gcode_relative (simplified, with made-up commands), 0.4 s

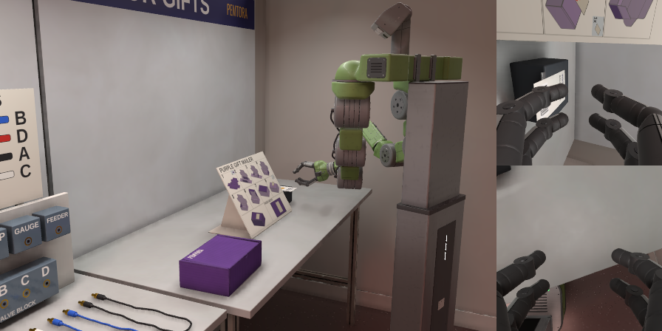R 473 -373 161, 26 0 -97, 0 -100 0, 70, tips 19 -43 146, 18 43 146, -18 43 146, -18 -43 147. L 588 -156 153, 90 33 -28, 26 9 96, 24, tips 18 20 147, 18 -20 147, -18 -20 146, -18 19 147. Base. Camera -802 1540 635, 70 -69 -20, -70 -71 0

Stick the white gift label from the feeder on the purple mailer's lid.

T1 G91 G1 X-0.3 Y0.0 Z0.3 A0.0 B0.0 C0.0 S70.3
T2 G91 G1 X0.0 Y0.3 Z0.1 A0.0 B0.0 C0.0 S24.4
M100 (base) 6.2 -15.0 -0.8
